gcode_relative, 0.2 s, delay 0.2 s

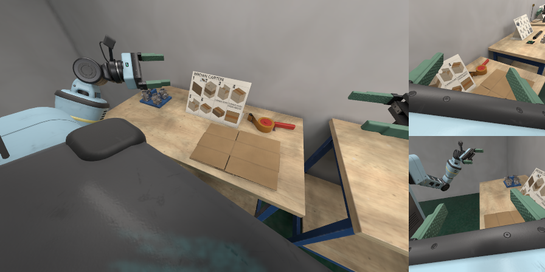R 523 -96 1245, -21 97 -7, 98 22 4, 110. L 409 450 1248, 82 -57 -7, -55 -75 -37, 110. Base. Head 36 46. Camera 95 47 1430, 56 41 -72, 59 -81 0

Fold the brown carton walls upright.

T1 G91 G1 X0.3 Y-0.2 Z-0.3 A-0.2 B0.2 C-0.1 S110.0
M100 (base) 40.6 12.3 2.4
